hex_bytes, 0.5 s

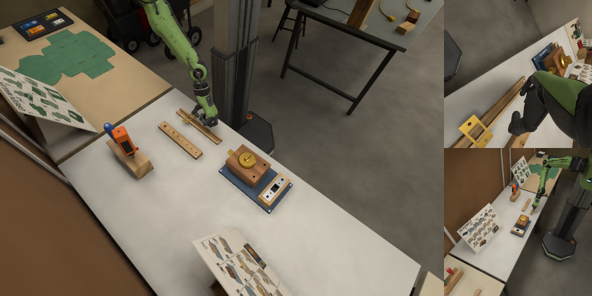R -83 748 616, -45 88 -11, 78 34 -53, 24, tips 16 20 106, 17 74 107, 6 44 74, -10 40 66. Base. Camera 806, 0 84 54, 100 -1 0

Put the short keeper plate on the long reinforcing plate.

8D570F8DC6B19C37F3BF0800800800800800800800800800800800800800800800
